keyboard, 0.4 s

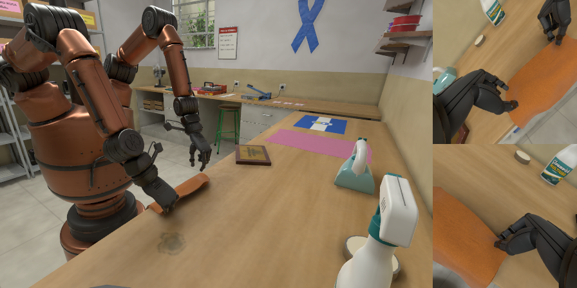R -122 377 483, 0 91 41, 81 24 -53, 0, tips 12 28 104, 15 38 104, 5 38 53, -8 36 47. L -60 332 647, -16 99 -4, -78 -10 61, 17, tips 12 -19 105, 13 -60 105, 5 -37 62, -9 -34 56. Camera 1246, 1 36 93, 100 -2 0

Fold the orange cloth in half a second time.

L> a70 f7 w5 k12 e13 l18 x1
